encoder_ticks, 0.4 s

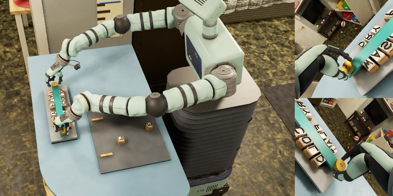R joints 84 35 -60 50 80 -62 39, 743 -154 56, 1 0 -100, 98 22 1, 22, tips 13 15 104, 13 63 105, 6 36 63. L joints 97 35 -91 50 91 -53 57, 742 138 55, 0 0 -100, -100 6 0, 8, tips -4 -25 104, 28 -53 106, 6 -37 58. Torso joints 182. Base. Camera 764 1157 1308, -25 -65 -72, -96 28 8
3004,2446,1368,2612,2954,1342,2487,22,13,15,104,13,63,105,6,36,63,3150,2450,1010,2621,3082,1450,2699,8,-4,-25,104,28,-53,106,6,-37,58,182,0,0,2048

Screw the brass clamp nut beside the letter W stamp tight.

3004,2446,1368,2613,2954,1342,2488,22,12,15,104,13,63,105,6,37,62,3150,2450,1010,2622,3082,1450,2699,22,14,-15,105,12,-62,106,6,-37,58,182,0,0,2048
